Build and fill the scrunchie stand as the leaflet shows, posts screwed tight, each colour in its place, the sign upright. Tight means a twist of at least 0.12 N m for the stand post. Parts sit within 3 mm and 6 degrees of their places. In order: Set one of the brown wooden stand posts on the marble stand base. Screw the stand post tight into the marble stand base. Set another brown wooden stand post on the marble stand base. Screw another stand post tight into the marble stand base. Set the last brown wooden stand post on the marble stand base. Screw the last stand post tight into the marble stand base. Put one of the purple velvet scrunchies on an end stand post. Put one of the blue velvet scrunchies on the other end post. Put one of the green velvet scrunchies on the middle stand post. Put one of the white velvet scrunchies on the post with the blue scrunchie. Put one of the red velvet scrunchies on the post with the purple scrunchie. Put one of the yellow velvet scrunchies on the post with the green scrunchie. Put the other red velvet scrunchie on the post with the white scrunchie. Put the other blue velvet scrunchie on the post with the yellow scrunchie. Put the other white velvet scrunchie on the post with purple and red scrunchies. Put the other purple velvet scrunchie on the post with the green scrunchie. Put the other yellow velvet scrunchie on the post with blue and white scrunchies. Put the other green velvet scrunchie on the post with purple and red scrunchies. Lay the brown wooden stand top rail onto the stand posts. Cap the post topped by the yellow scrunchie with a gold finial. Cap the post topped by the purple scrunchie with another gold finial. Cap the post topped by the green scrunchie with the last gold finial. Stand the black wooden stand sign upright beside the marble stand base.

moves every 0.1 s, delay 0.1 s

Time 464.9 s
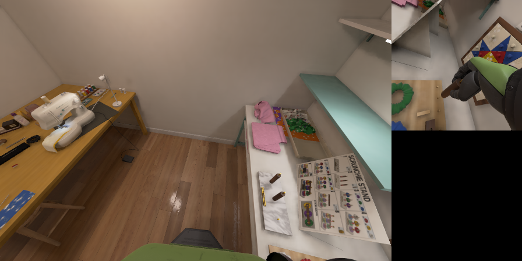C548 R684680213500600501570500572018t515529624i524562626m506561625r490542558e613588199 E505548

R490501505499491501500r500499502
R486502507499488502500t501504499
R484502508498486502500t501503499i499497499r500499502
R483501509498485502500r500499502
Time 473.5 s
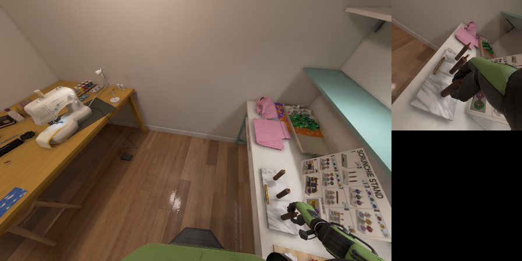C548 R612680278500600501534499594018t516530624i524563626m506562625r490541561e616583200 E505548

R500500500500519500500i498490497m500494498r500501497
R499500500500519500500t501511497i498492497m500496498r500501498
R499501500500519500500t501508498i498493498m500498499r500501498
R500501500500519500500t501505499i499494499m500499500
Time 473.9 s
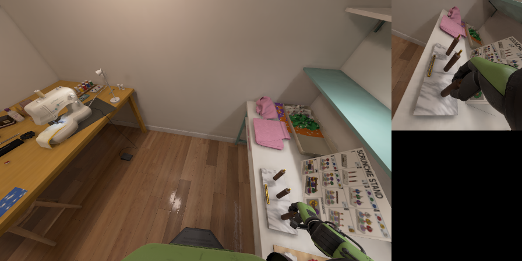C548 R612680278500600501559500581016t515530624i524563626m506560625r490542557e611591197 E505548

R500500500500519500500i499495499
R500501501500519500500t501504499r500499501
R500501501499519500500t501503499m500499499r500499502
R500500500499519500500i499496499r500499503
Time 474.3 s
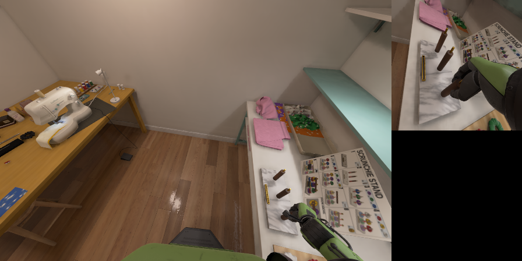C548 R613680278500600501579500561017t515529624i524562626m506561626r490542557e605599197 E505548

R500500500500519501500t501503500i499497499r500499503
R500500500500519501500t502504499i499496499r500499503
R500500500499519501500t502507499i499495499r500500501
R500500500499519500500t502506499
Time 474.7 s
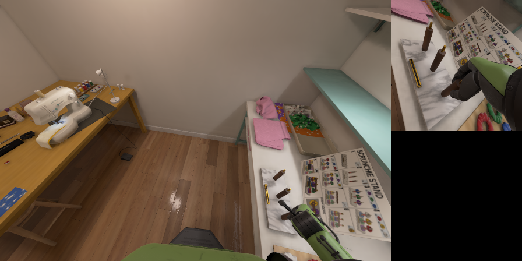C548 R612680278499600501593501537018t515529624i524563626m506561625r490541561e600607199 E505548

R501500500500519501500r500501499
R501500500500519500500t502504499i499496499
R501500500500519500500t502504499
R501501500499519500500t501503499r500499501
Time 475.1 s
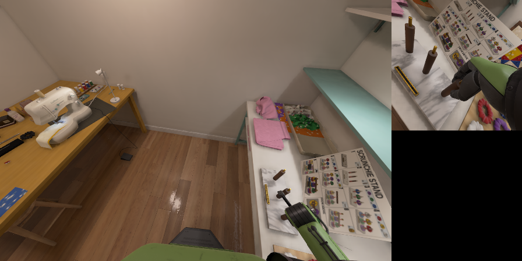C548 R613680278498600501600502509018t515529625i524562626m506561625r490542560e595614203 E505548

R501500500499519500500i500497499r500499502
R500500500500519500500
R500500500500519500500t502506499
R500500500500519499500t502507499i499497499
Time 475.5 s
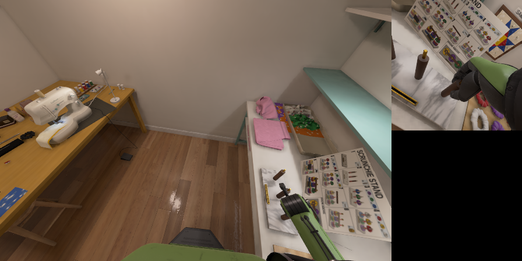C548 R613680278498600501598502481018t515528624i524562626m506561625r490541562e591619209 E505548

R500500500499519499500t502508498i499496499r500501499
R500501500499516499500r500501498
R501501500500511499500t502506499
R501500500500506499500t503507499r500500498
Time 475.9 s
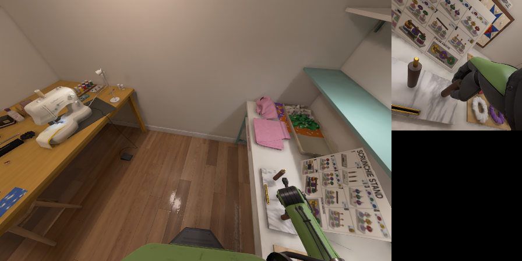C548 R613680278500600501590500457018t514529624i524562626m506561625r490542561e589623214 E505548

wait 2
Rt502506499i499497499
R500501500500500500500t501503499i500499499
Rt500499500i500501500m500501500
Rt500498500i500502500m500502500
Rt500497500i500503500m500504500
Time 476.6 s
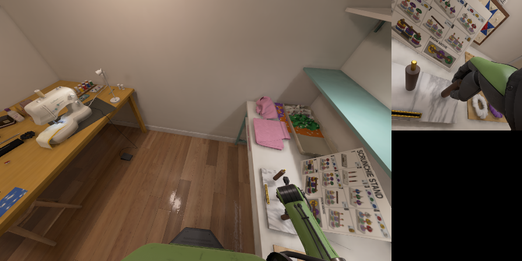C548 R613680278500600501589500454020t515527625i524562625m506561625r490542559e588623215 E505548

R500500500t500496500i500504500m500505500
Rt500492500i500511500m500510500r500499503
Rt500494500m500509500r500499505
Rr500499505
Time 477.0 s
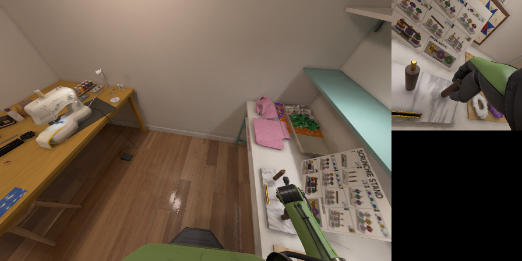C548 R613680278500600501589500454033t515522625i524570626m506569625r490541561e588623215 E505548

Rr500500504
hold
R500499500500498500500
R500499500500494500500t501501500
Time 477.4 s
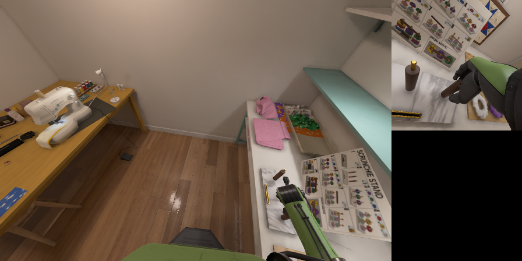C548 R613680278500600501589500454040t514519625i524574626m506574625r490541565e589623215 E505548

R500499500500489501500
R500500500500484501500
R500500500500481501500
R500499500500480501500
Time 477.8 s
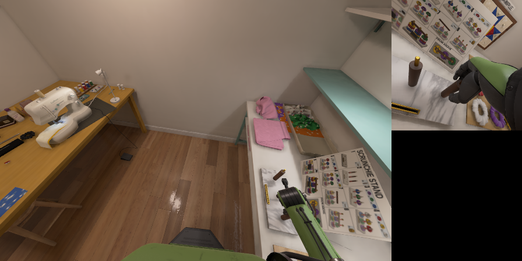C548 R613680278499600500596501471039t515520625i524574626m506574625r490541566e591620210 E505548

R499499500501480500500
R500499500501480500500
R500500500500481500500
R500500501500481500500
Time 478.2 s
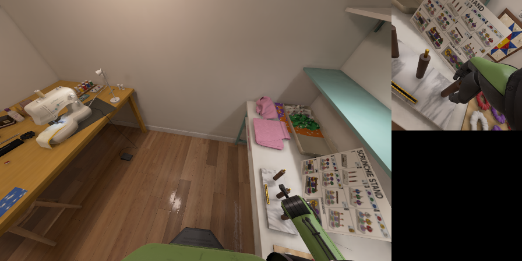C548 R613680278499600500600501501039t515520625i524574626m506574625r490541566e595614204 E505548

R499500500500481500500
R499500500501480500500
R499500500501480500500
R500499500500481499500
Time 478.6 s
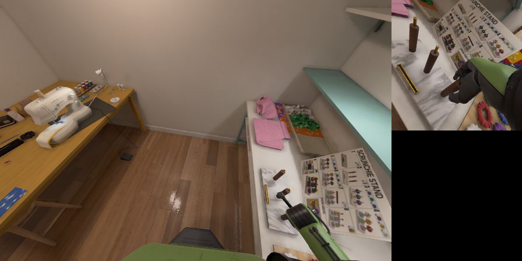C548 R613680278499600500596501529039t515520625i524574626m506574625r490541566e600607199 E505548

R500499500500481499500
R499500500501481500500
R499500500501481500500
R500500499500481500500
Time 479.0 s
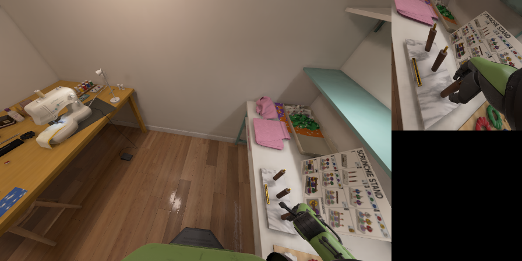C548 R612679278500600501584500555039t515520625i524574626m506574625r490541566e606599197 E505548

R500499500500480500500
R500499500500480500500
R500499500500481500500
R500500499500481500500
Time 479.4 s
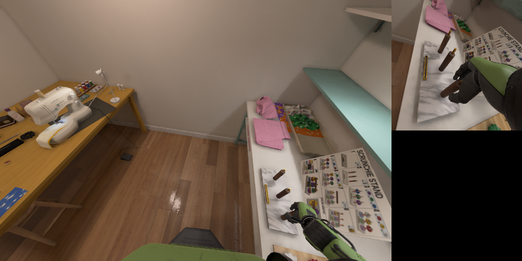C548 R612679278500600501564500577039t515520625i524574626m506574625r490541566e612590198 E505548

R500499499500481500500
R500499500500481500500
R500499500500481500500
R500499500500480501500
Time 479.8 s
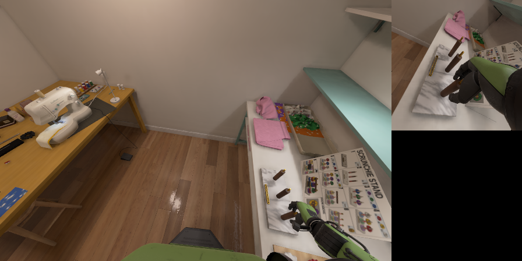C548 R612679278500600500540500592039t515520625i524574626m506574625r490541566e617582201 E505548

R500498500500480500500
R500498500501481500500
R500499500501484500500
R500499499501489500500
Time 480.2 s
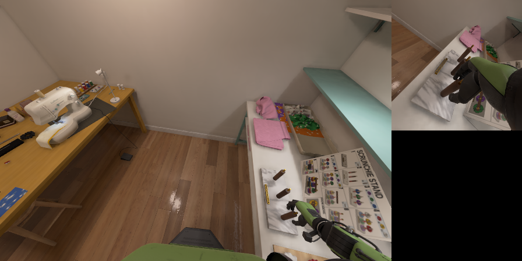C548 R612678278499600500512500599039t515520625i524574626m506574625r490541566e620576205 E505548

R500499499501494500500
hold
R500500500
R499500501500500500500
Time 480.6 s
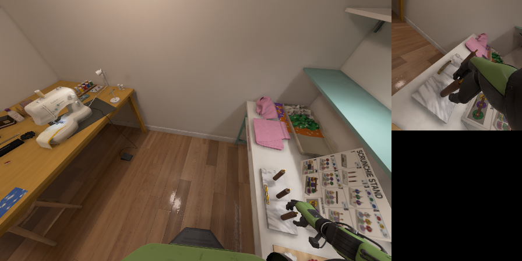C548 R612679277500600501504499600039t515520625i524574626m506574625r490541566e620576205 E505548

hold
hold
R500502500e501501502
R500506500e501505502
R500507500
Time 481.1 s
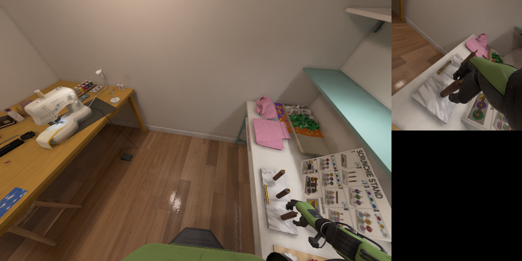C548 R612679277500600501504499600039t515520625i524574626m506574625r490541566e621576205 E505548

R500504500
hold
hold
hold
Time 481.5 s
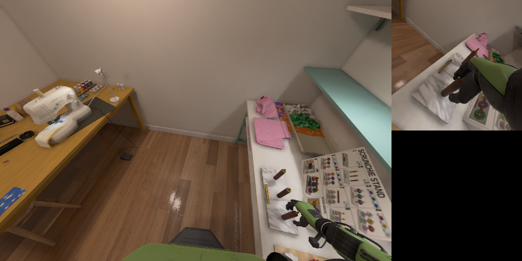C548 R612679277500600502504499600039t515520625i524574626m506574625r490541566e620576205 E505548

R500501501t500509500i500491500m500492500
R500502501501500500500t500505499i499497500m500499500
R499501501501503500500t501519495i499490498m500492498r500500498
R499500500500507500500t500504500i500494500m500495500r500500501
R499499500498512500500t499498501i500496500m500496501
